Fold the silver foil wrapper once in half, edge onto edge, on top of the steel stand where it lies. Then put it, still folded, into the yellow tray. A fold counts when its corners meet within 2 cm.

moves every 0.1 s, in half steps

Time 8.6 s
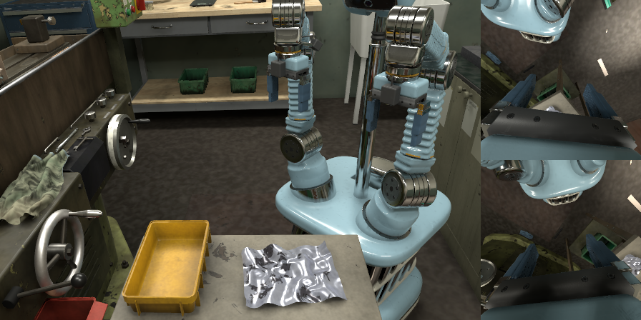C530 R520601501500600500566500425094e536582568 L571601450500600500566500425094e612583505

R499500502 L499500502
Le512500491
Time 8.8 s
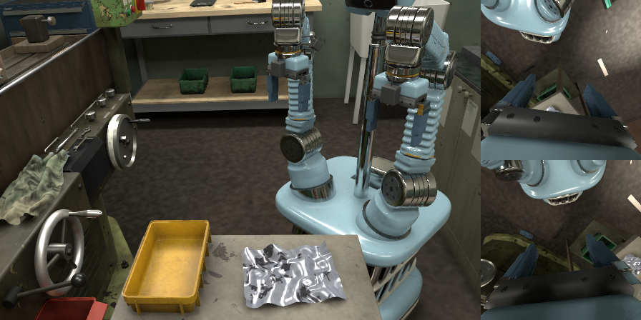C530 R520601501500600500566500425094e536582568 L571601450500600500566500425094e612583505

L499498502e528500476
Le537502465
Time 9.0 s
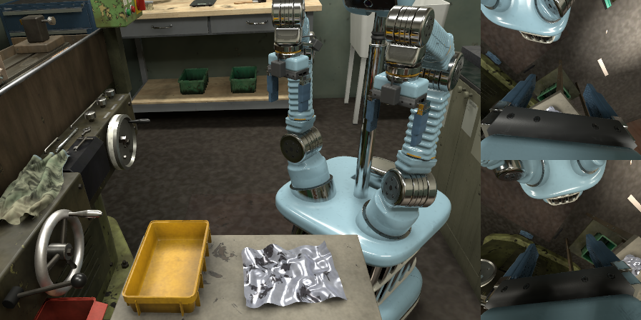C530 R520601501500600500566500425094e536582568 L571601450500600500566500425094e614583503

Le539502462
Le535504461
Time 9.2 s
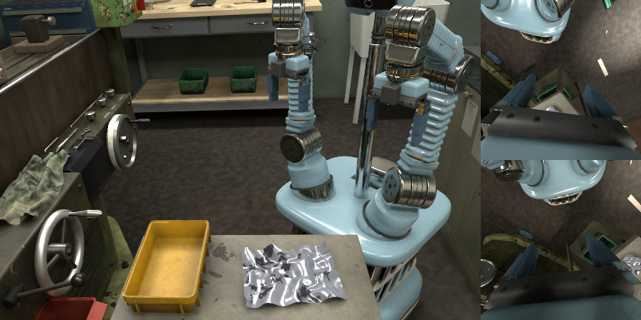C530 R520601501500600500566500425094e536582568 L571601450500600500566500425094e618583499

Le531504463
Le527506465
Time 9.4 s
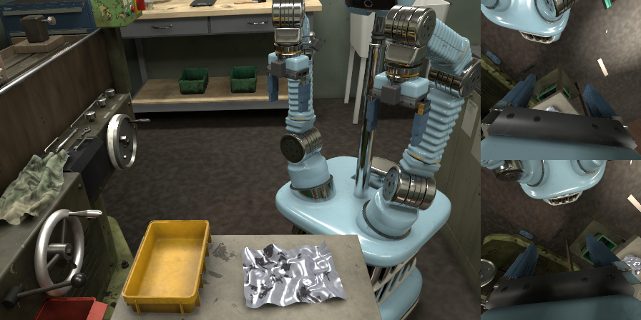C530 R520601501500600500566500425094e536582568 L571601450500600500566500425094e622583496

Le522504469
R498502499500502497460 L492502497500502500492
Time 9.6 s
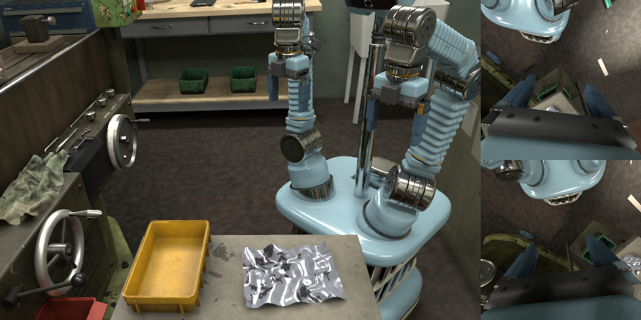C530 R520601501500600500566500425094e536582568 L571601450500600500566500425093e624584492

R500510490496510489460 L478510480500506500500
R499520482492520481460 L457520461500512500500
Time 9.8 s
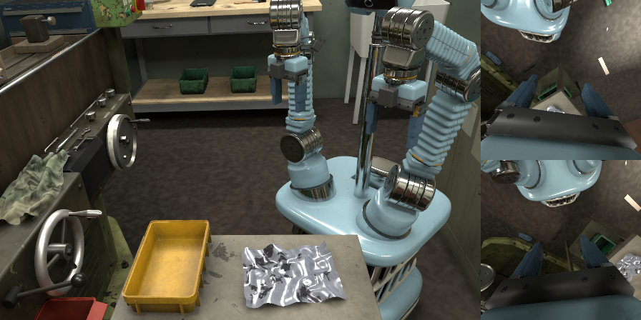C530 R520602499504600498562496422066e535582568 L568603447500600500564500423086e624584490

R498526476488524476473 L437530441497518500500
R500528474487526475500 L424536428497522500500
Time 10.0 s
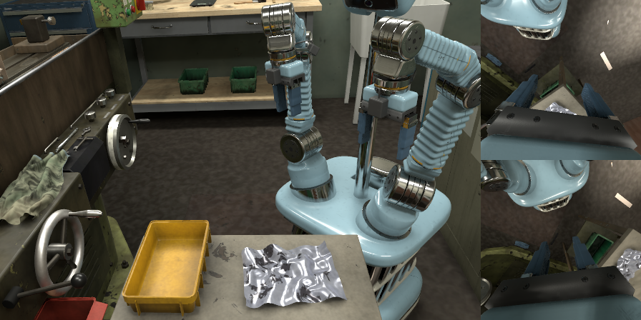C530 R520605497513599493555487417046e534582569 L562606441500600499558499419086e621584482

R500526474485528473500 L418538424497524500500
R500524474485528473500 L417540421498526503500
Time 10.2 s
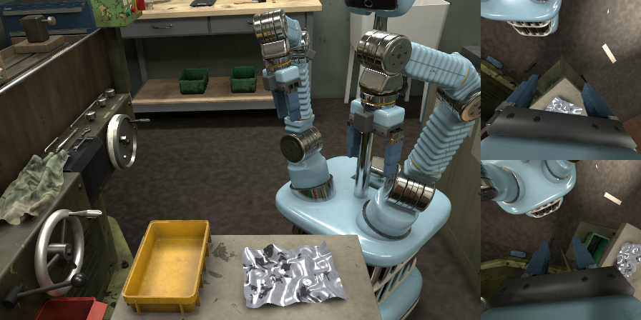C530 R520608494521597487544479413046e531582571 L553610433500600498551499414086e617587470

R500522477487526475500 L418538424498526503500
R501522476487526475500 L418538424496526502500
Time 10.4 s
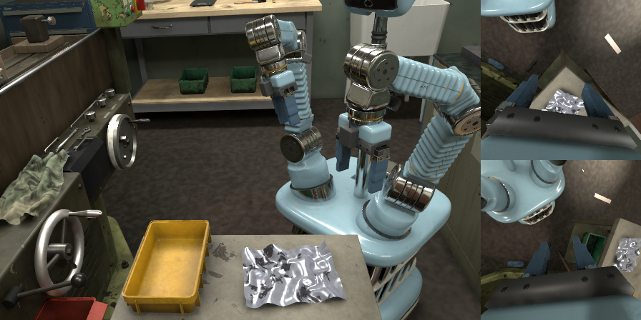C530 R520611491528594480534471410046e529583573 L545614425499600498543499410086e611590460

R501522476488526473500 L416540422496524502500
R500522477485526473500 L416540422496524502500
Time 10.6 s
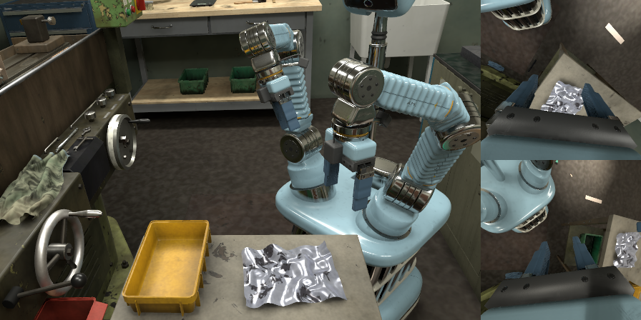C530 R521613488534590473522465409046e527583576 L537618417498600497535498406086e603595451

R500522477485526473500 L417540421496526502500
R498520476487526475500 L418538424495526504500
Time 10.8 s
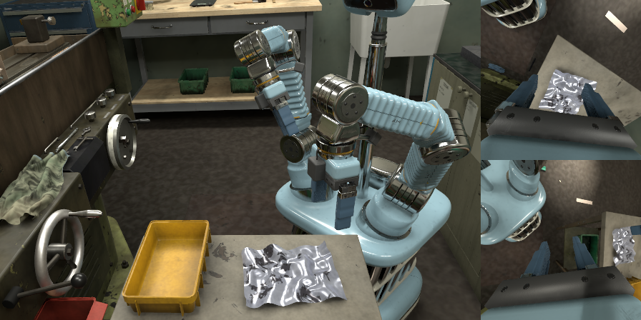C530 R521615486539585466511459410046e524584579 L528622409498600497526497404086e594600445

R498520476487528475500 L420536423495524504500
R498520476487526475500 L427532431496522502500
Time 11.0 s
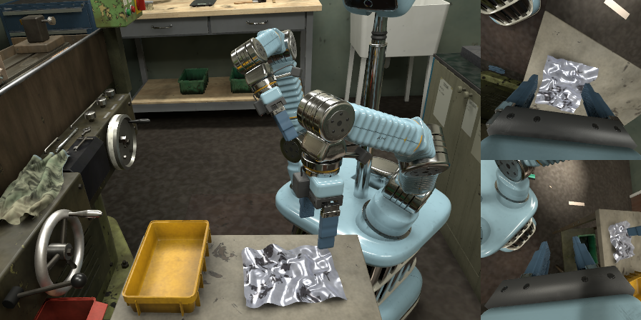C530 R521618483543580458498454411046e521584582 L520626401496600496518497402086e583606441

R499516482489522479500 L447522451496516502500
R499512484492518484500 L469520468499510502500
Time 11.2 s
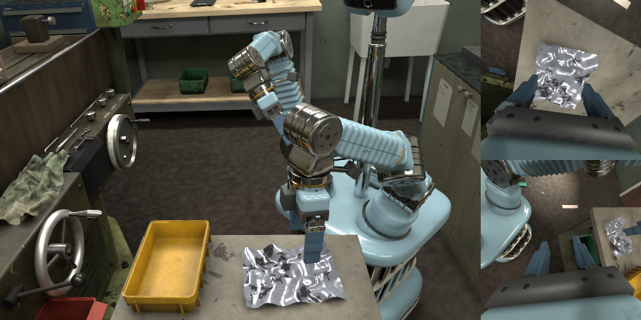C530 R520619481545575452488452413046e519585584 L515628397496600496513497401086e573611441

R500510487493514487500 L480512477497506500500e434526520
R496514482491518483500 L484502485497504500500e443518524
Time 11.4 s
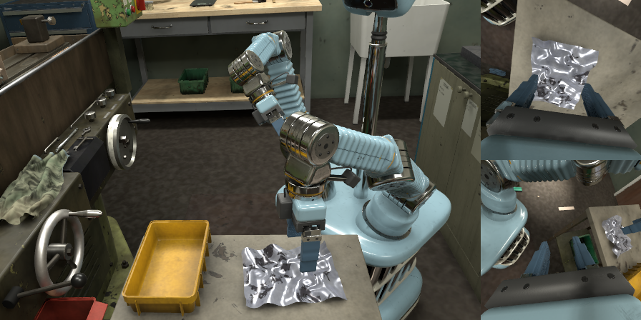C530 R520621479546572448481451415046e518586585 L513631395496600496511497401086e567614442

R494518478487524477500 Le469508517
R497520475487526475500
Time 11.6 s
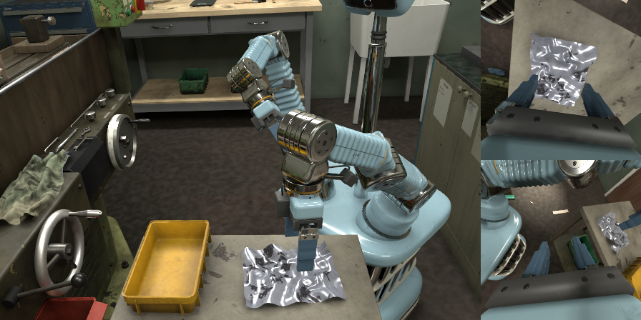C530 R520623477547565441469449420046e516586587 L513629394495600495511496401086e563615444

R498522470487526475500
R495522471487526475500
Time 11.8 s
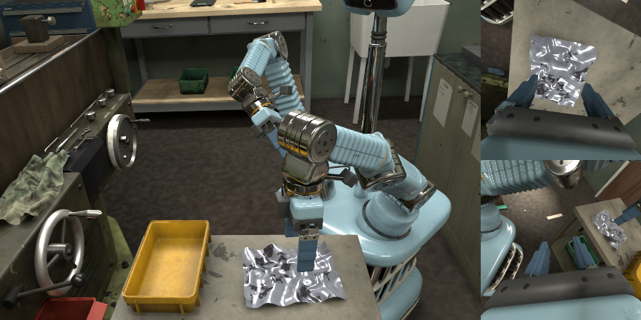C530 R520625473547558434458449425046e515587589 L513630394495600495511496401086e562615444

R495522471485528473500
R496522469485528473500
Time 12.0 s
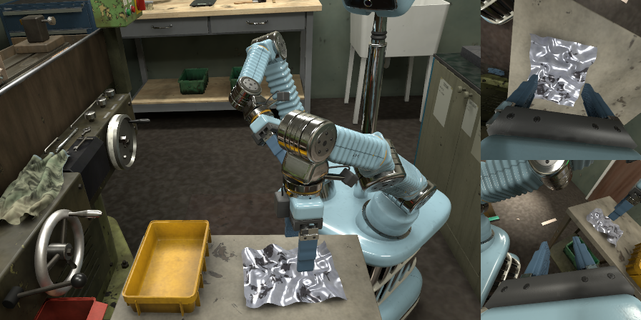C530 R519628470546550427446450432046e514588589 L513630394495600495511496401086e562615444

R495524468487526475500
R495524468487526475500
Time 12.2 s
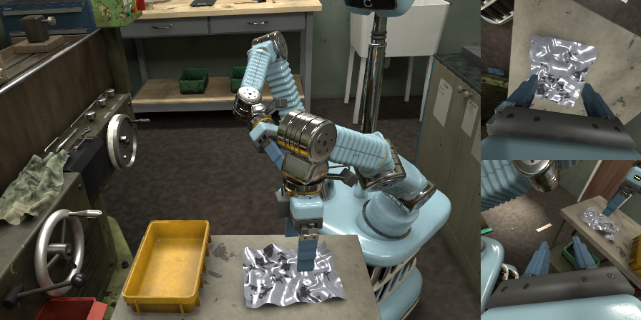C530 R518630466543543421436453440046e514587589 L513629394495600495511496401086e562615444

R495526468487526475500
R493526467487528475500e538486461
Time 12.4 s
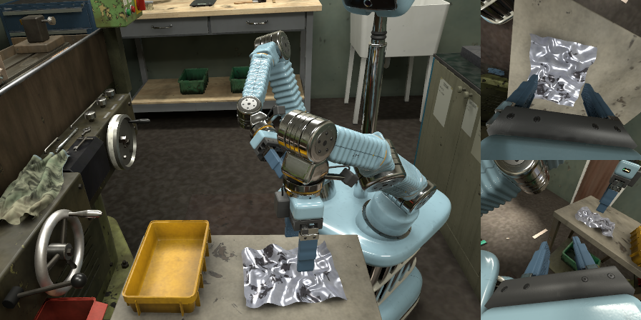C530 R518633463539536415426457448046e516586586 L513629394495600495511496401086e562615444

R491526465487528475500
R491524463487528475500
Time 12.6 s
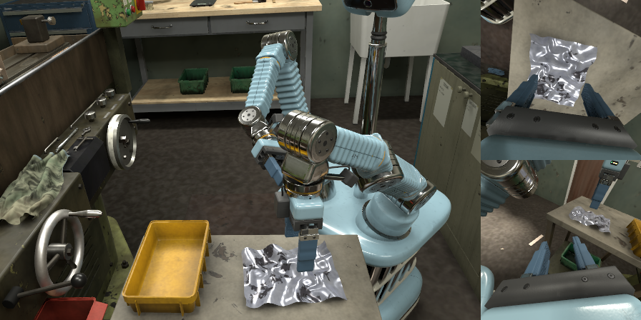C530 R517636459533529410418462457046e522584581 L513630394495600495511496401086e561616444

R488524463487528475500
R489524461487528475500
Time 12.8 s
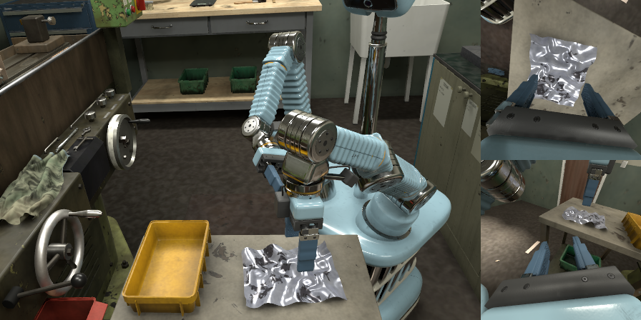C530 R516639455527522406411468467046e527583574 L513629394495600495511496401086e561616444

R490524464485528473500
R490526464485528473500
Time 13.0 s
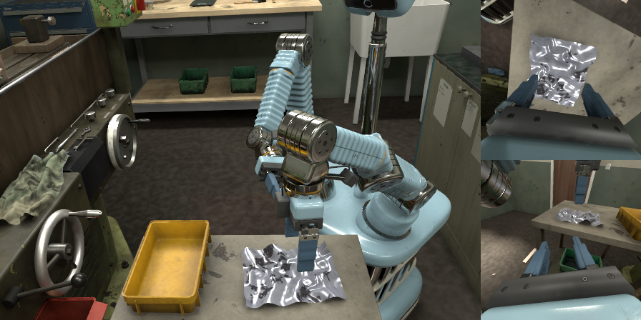C530 R515641451519515403406475477046e532583566 L513629394495600495511496401086e561616444

R488526463487528475500
R488526463487528475500
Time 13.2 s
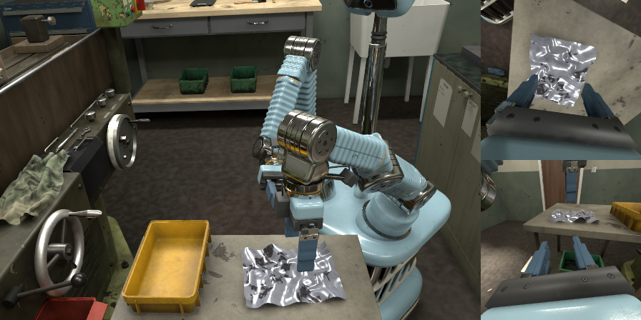C530 R514643448513511401403481485046e536583557 L513629394495600495511496401086e561616444

R488526463487528475500
R489526466487526475500
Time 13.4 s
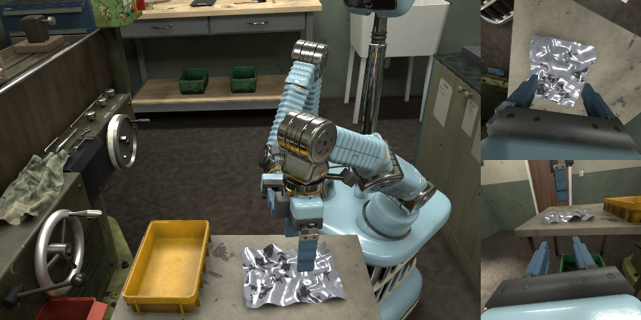C530 R513647443502505400400492497046e541585549 L513629394495600495511496401086e561616444

R490524470489522479500
R493516482491516485500
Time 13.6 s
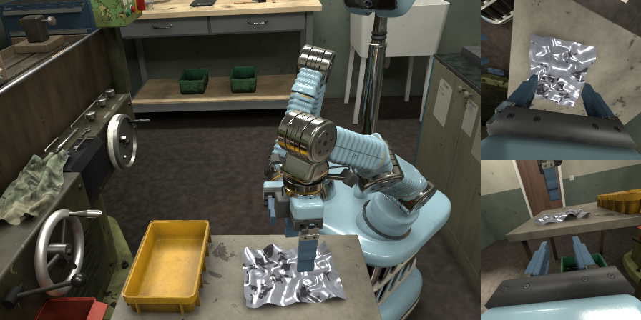C530 R512650440495501400400499505046e544588542 L513630394495600495511496401086e561616444

R498506493
hold
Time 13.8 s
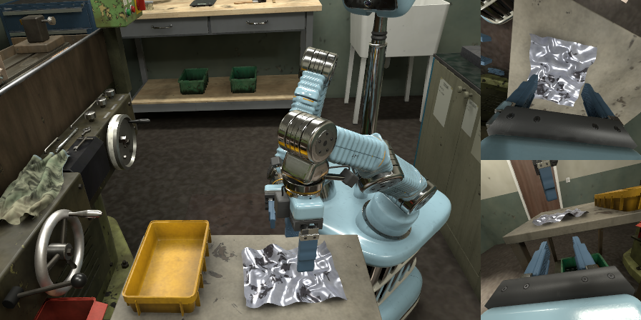C530 R511650440493500400400500507046e545589540 L513629394495600495511496401086e561616444

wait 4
R500496503 L499496504
hold
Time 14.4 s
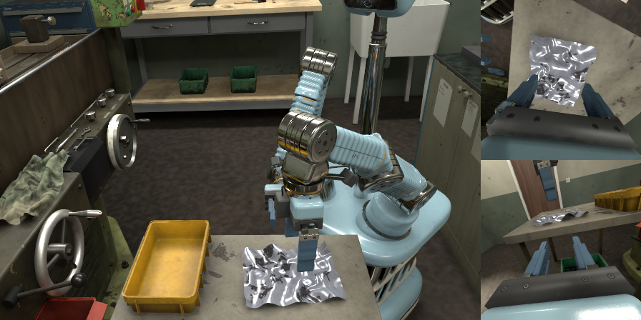C530 R511650440493500400400500507046e545589540 L513629394495600495511496401086e561616444

hold
hold
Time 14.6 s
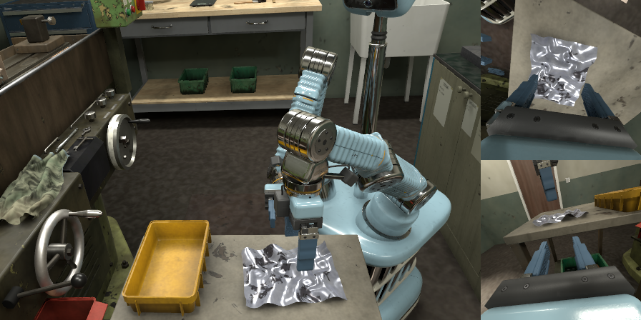C530 R511650440493500400400500507046e545588540 L513629394495600495511496401086e561616444

R502516501 L485516503
R501530498e515516464 L469534504501502498500
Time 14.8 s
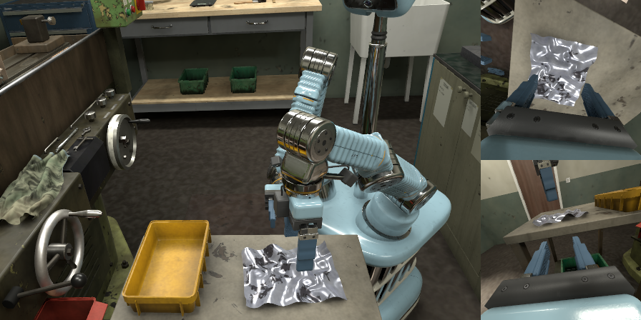C530 R512651440493500400400500507046e546589539 L512630395495600495511496401086e562615444

R500526497e514516468 L462546503
R498510499e507506488 L465546503502502497500
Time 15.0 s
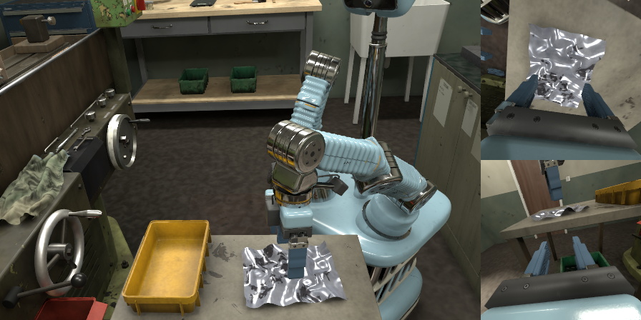C530 R512654439493500400400500507046e547591535 L508635395496600496510496401086e561617444

L479540504502500497500
L488536503505500496500
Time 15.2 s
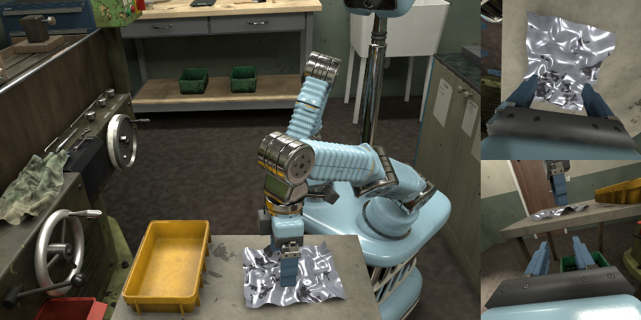C530 R511654439493500400400500507046e547591535 L505640395498600497510497401086e559619443

L497532500505500496500
L497532500505500496500
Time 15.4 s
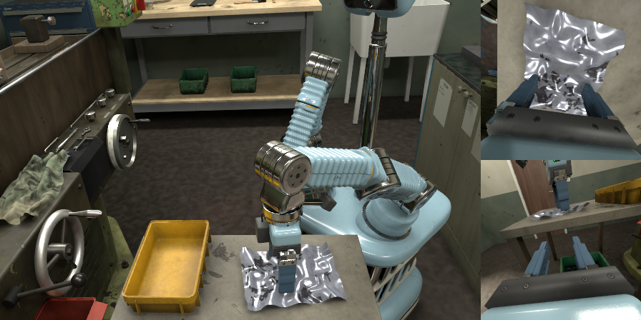C530 R512654439493500400400500507046e547591535 L505644395499600499510499400086e560620442

L499518502
hold
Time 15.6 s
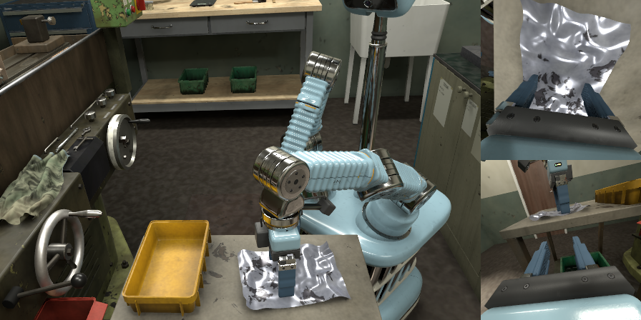C530 R512654439493500400400500507046e547591535 L505645395500600500510500400086e560620441

L499508502
hold
